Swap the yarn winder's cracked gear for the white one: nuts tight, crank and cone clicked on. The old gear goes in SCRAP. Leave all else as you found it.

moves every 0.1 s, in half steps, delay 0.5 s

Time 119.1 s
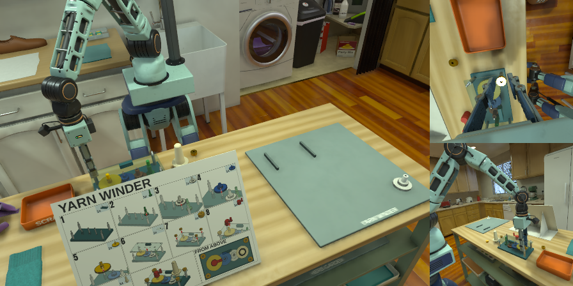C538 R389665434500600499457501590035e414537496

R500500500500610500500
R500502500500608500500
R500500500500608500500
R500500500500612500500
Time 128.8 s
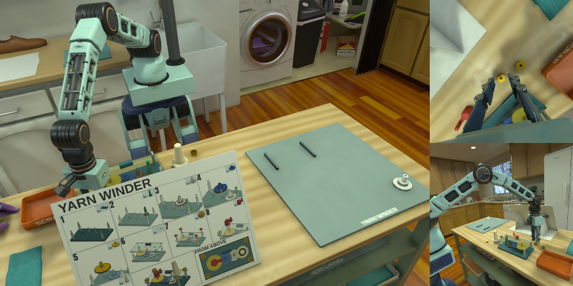C538 R407673397500600500402500520039e413561475

R519492602502548501500
R517502597502546501500
R514510592502544499500
R511518572502536499500
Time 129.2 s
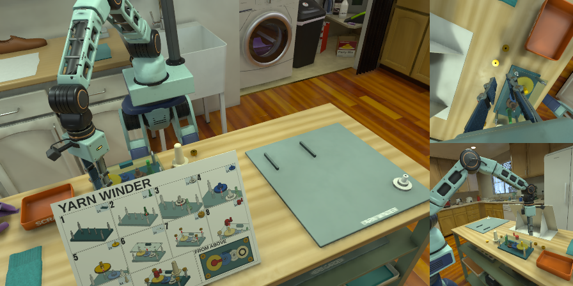C538 R409656409500600499415501553029e417545487

R506526542502522501500
R503524518502510501500
R503516505
R502508501
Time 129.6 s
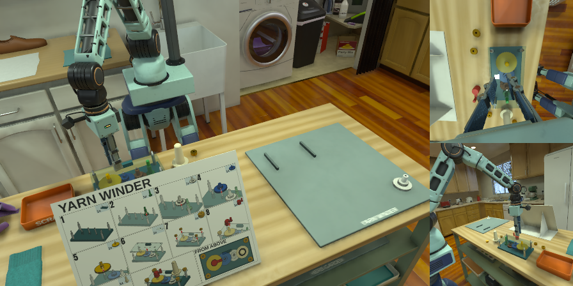C538 R413654430500600499439501580029e422532502

hold
hold
hold
R500512500500502500500
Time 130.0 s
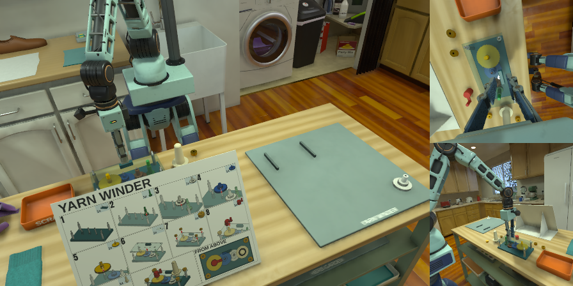C538 R415658441500600499456501590029e424529507

R502524501
R502528501
R502522501
hold
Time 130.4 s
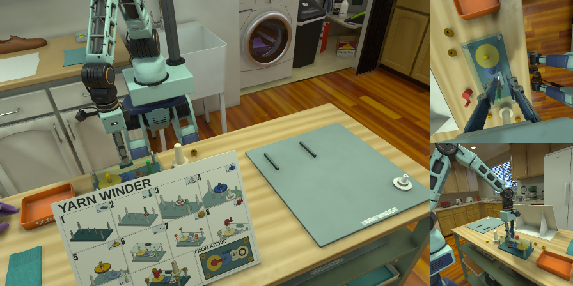C538 R415659441500600499456500590029e424530506

hold
R500500500500500500478
hold
hold
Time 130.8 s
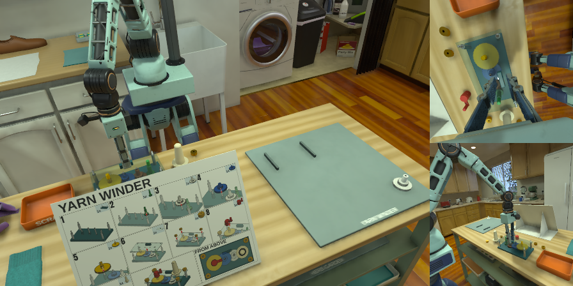C538 R415664441500600500457500590029e424531503

hold
hold
hold
R500498500
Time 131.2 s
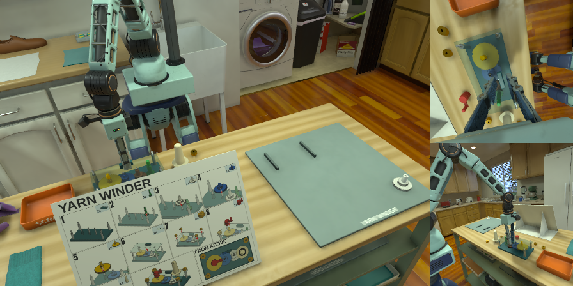C538 R415665441500600500457500590025e424532502

R499492502
R499486502
R500476500
R499468498
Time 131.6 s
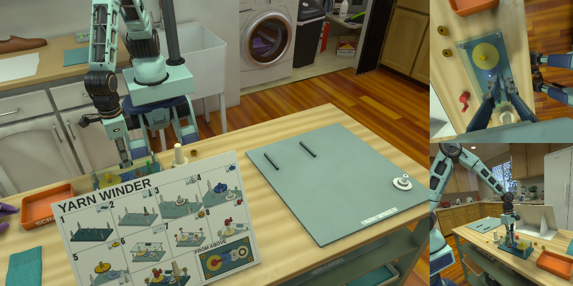C538 R415665441500600500457500590012e424532502

R501470498
R500478500
R500486500
hold
